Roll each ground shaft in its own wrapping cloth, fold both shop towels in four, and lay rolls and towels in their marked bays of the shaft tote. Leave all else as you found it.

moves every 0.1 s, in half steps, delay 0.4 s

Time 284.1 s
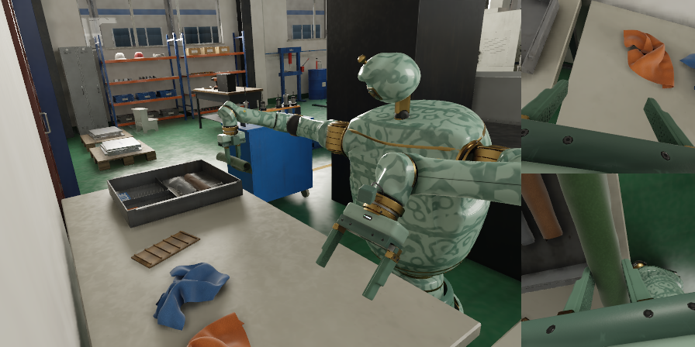C519 R462607605500600499583500556038e533570607 L530595377443574464447501585105e622550358

B503494500
B503493500
B504492500
B505491500
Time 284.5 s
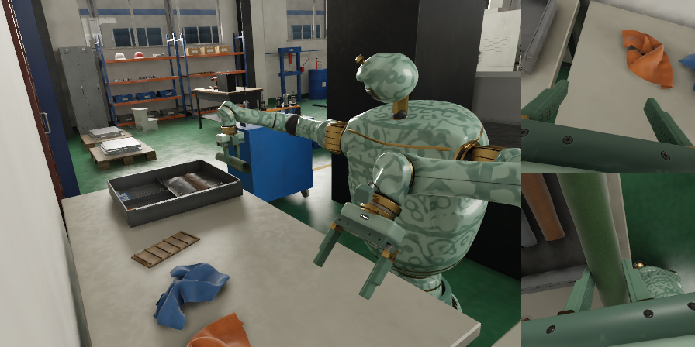C519 R461607606500600499583500556038e531570608 L529595378443574464447501585105e621550358

B505490500
B505490500
B505491500
B505491500
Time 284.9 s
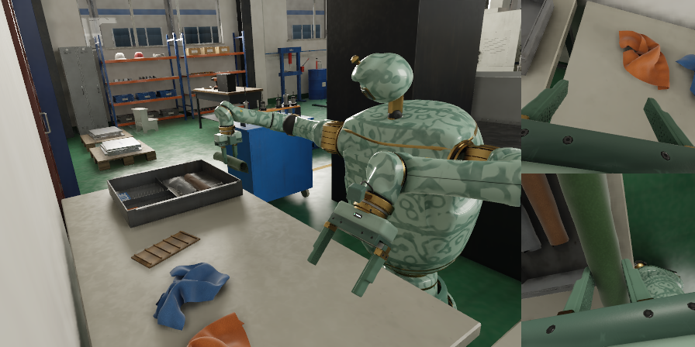C519 R458607607500600499583500556038e529570610 L526595380443574464447501585105e619550360

B504491501
B504492501
B503493500
B503494500
